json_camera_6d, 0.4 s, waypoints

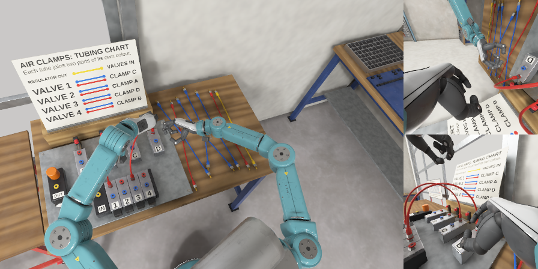R -146 13 1133, -74 61 26, -64 -77 -1, 11, tips 18 29 106, 17 65 108, 6 43 74. L -221 -60 973, -38 -29 88, -91 32 -28, 12, tips 18 -28 106, 18 -66 107, 6 -43 74. Base. Camera 1125, 12 -49 -86
{"right": {"position": [-0.146, 0.013, 1.133], "rotation": [-0.195, 0.172, -0.966, -0.638, -0.770, -0.008], "gripper": 0.011, "thumb": [0.018, 0.029, 0.106], "index": [0.017, 0.065, 0.108], "middle": [0.006, 0.043, 0.074]}, "left": {"position": [-0.221, -0.060, 0.973], "rotation": [0.196, 0.903, 0.383, -0.905, 0.316, -0.283], "gripper": 0.012, "thumb": [0.018, -0.028, 0.106], "index": [0.018, -0.066, 0.107], "middle": [0.006, -0.043, 0.074]}, "base": [0.000, 0.000, 0.000]}

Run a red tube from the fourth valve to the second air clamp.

{"right": {"position": [-0.146, 0.013, 1.133], "rotation": [-0.195, 0.172, -0.966, -0.638, -0.770, -0.008], "gripper": 0.011, "thumb": [0.018, 0.028, 0.106], "index": [0.017, 0.065, 0.108], "middle": [0.006, 0.044, 0.073]}, "left": {"position": [-0.221, -0.060, 0.973], "rotation": [0.194, 0.903, 0.383, -0.907, 0.314, -0.281], "gripper": 0.011, "thumb": [0.018, -0.028, 0.106], "index": [0.018, -0.066, 0.107], "middle": [0.006, -0.043, 0.074]}, "base": [0.019, -0.019, -0.019]}
